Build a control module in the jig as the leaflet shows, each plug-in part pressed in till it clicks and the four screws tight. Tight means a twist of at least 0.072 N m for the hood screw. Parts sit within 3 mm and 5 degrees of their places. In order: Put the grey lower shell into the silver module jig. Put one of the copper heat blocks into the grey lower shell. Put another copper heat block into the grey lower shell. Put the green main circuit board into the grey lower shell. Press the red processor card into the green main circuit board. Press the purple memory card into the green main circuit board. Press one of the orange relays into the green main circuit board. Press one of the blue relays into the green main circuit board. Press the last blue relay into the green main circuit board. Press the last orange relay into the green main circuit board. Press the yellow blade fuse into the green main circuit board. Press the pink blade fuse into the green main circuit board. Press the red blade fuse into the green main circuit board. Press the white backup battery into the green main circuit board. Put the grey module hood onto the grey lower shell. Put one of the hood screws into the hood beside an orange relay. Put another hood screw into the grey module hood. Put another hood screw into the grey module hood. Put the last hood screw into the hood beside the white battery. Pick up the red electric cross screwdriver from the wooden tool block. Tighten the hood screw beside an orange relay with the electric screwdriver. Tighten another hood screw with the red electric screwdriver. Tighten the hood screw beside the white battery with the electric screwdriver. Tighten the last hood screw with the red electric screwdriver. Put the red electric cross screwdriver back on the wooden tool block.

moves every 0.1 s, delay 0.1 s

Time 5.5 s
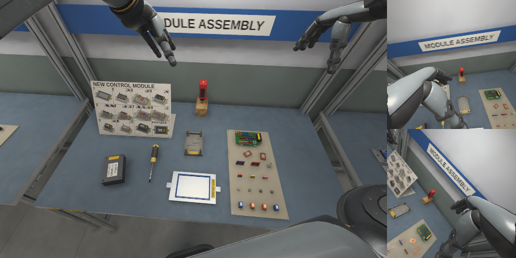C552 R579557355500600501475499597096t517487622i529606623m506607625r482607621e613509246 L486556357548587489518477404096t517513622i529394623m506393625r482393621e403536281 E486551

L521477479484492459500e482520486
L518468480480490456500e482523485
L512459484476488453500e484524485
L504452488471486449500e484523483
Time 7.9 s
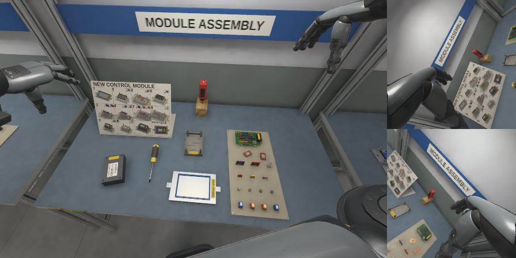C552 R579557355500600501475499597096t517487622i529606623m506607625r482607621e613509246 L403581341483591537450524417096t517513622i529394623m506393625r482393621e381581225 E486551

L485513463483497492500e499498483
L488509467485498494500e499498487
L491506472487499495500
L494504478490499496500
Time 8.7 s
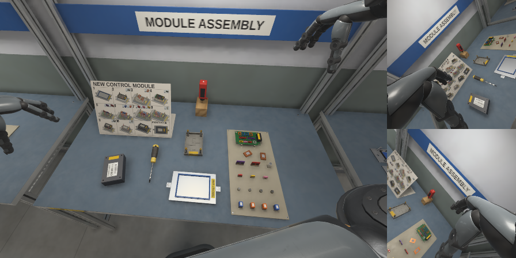C552 R579557355500600501475499597096t517487622i529606623m506607625r482607621e613509246 L395588316498600501457500410096t517513622i529394623m506393625r482393621e381580214 E486551

hold
L500500500
B501500496
B503500486
B505500471
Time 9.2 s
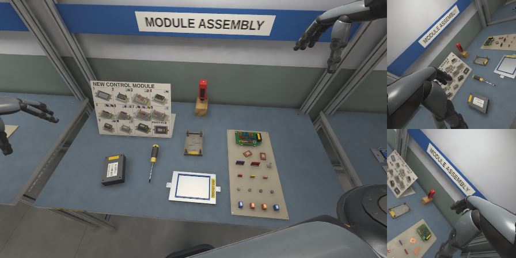C552 R579557355500600501475499597096t517487622i529606623m506607625r482607621e613509247 L395588315498600501457500410096t517513622i529394623m506393625r482393621e381580214 E486551

R501501501 L501500502 B507500457
R503501501 L503500503 B509500446
B511499439
B513499432
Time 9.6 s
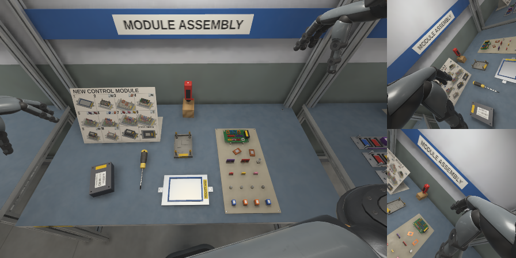C552 R580556355500600502475499597096t517487622i529606623m506607625r482607621e614509245 L396588316499600501457501410096t517513622i529394623m506393625r482393621e381580218 E486551

B513499427
B513499425
R501500499 B514499424
B514499426
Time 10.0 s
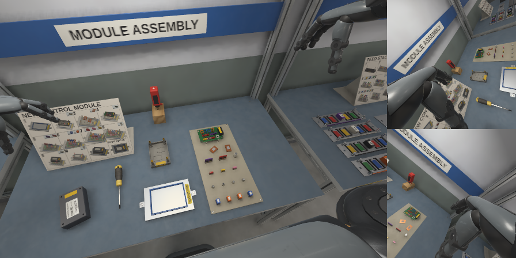C552 R580557355500600501475499597096t517487622i529606623m506607625r482607621e614509243 L396588316498600501457500410096t517513622i529394623m506393625r482393621e381580219 E486551

R501500500 B512499432
B511499440
B510499450
B507500461
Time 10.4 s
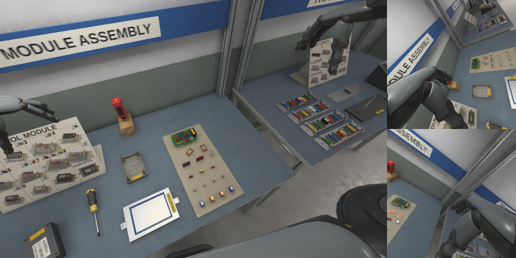C552 R580557355500600501475499597096t517487622i529606623m506607625r482607621e613509246 L396588316498600501457500410096t517513622i529394623m506393625r482393621e380580214 E486551

R498499499 B505500473
L498500498 B503500485
R498500499 L498500498
R498500500
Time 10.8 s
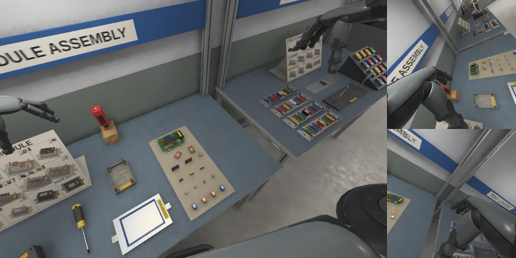C552 R580557355500600501475498597096t517487622i529606623m506607625r482607621e613509246 L396588316498600501457500410096t517513622i529394623m506393625r482393621e380580215 E486551

hold
hold
hold
hold
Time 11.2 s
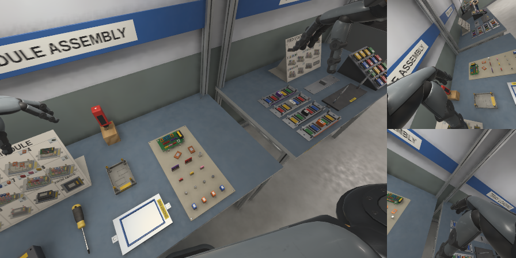C552 R579557355500600501475499597096t517487622i529606623m506607625r482607621e614509247 L395588316498600501457500410096t517513622i529394623m506393625r482393621e381580214 E486551

E508501
E531503
E564507
E596510
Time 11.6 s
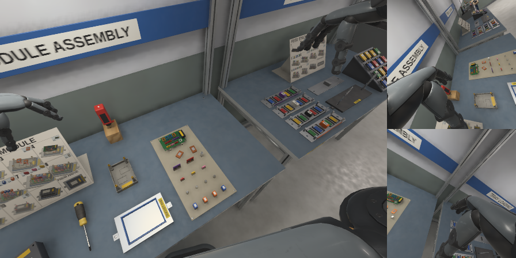C552 R584557352500600501478499598096t517487622i529606623m506607625r482607621e614509242 L399588320498600501454500411096t517513622i529394623m506393625r482393621e380580219 E488551

E616513
E618513
E604511
E573508
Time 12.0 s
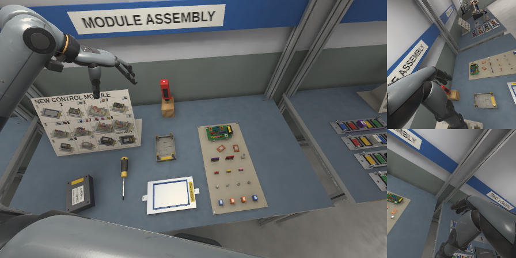C555 R630556305501600501523499597096t517487622i529606623m506607625r482607621e608508193 L449587357499600502419500441096t517513622i529394623m506393625r482393621e388579274 E514554

hold
hold
hold
hold
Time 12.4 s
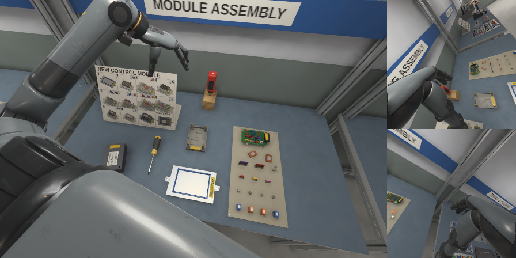C557 R644555272501600501547499589096t517487622i529606623m506607625r482607621e596507168 L482587366500600502407500462096t517513622i529394623m506393625r482393621e403579302 E529556

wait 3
Lt500501500i500498500
Lt500507497i501492496m500495498r500498499
Lt500515492i502486492m500487492r499492495
Lt500520488i502481487m500484489r498485491
Lt500517488m500485488r498484489
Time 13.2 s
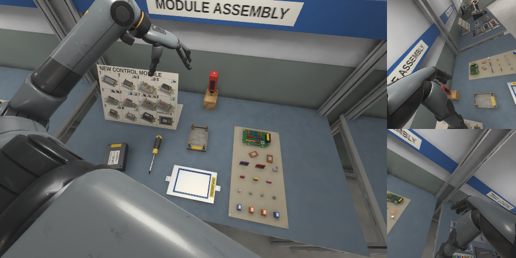C557 R644555271501600501547499588096t517487622i529606623m506607625r482607621e596507168 L482587367500600502407500463096t517517620i529391622m506390624r482392621e403579302 E529556

Li501488489r498485488
Lt500505495i501493493m500491493
Lr499494494
hold
